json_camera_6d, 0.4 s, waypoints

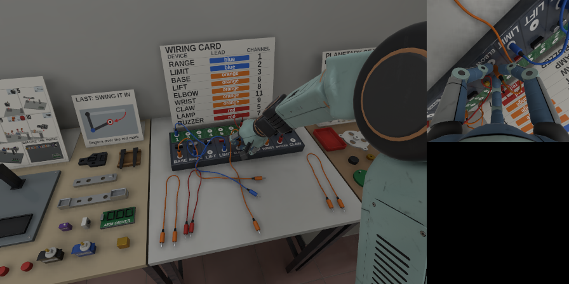R 94 1 734, -30 28 91, -49 -87 10, 13, tips 0 -19 146, 11 3 143, -13 4 145. Base. Camera 598, 0 -70 -72
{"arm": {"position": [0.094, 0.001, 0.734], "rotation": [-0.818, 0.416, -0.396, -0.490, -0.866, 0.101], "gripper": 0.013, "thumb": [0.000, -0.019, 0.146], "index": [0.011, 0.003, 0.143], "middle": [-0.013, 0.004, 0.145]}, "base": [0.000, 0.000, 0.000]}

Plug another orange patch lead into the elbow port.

{"arm": {"position": [0.094, 0.004, 0.738], "rotation": [-0.819, 0.416, -0.396, -0.489, -0.866, 0.102], "gripper": 0.000, "thumb": [0.000, -0.019, 0.147], "index": [0.000, 0.003, 0.139], "middle": [-0.001, 0.002, 0.139]}, "base": [0.000, 0.000, 0.000]}
